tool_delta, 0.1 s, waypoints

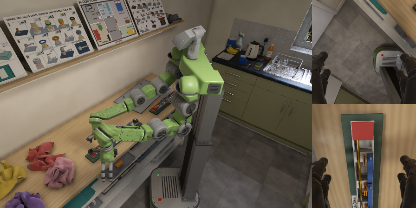R -344 1137 997, -2 100 2, -79 -3 61, 126, tips 18 -74 147, 18 74 147, -18 74 147, -18 -74 147. L -197 922 661, 0 100 0, -4 0 100, 126, tips 18 74 147, 18 -74 147, -18 -74 147, -18 74 147. Base. Camera 2068, 3 60 80, 100 -5 0

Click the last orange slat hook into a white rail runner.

R499499501500500500500t500500500i500500500m500499500r500501500 L500500500500500500500 B500500500
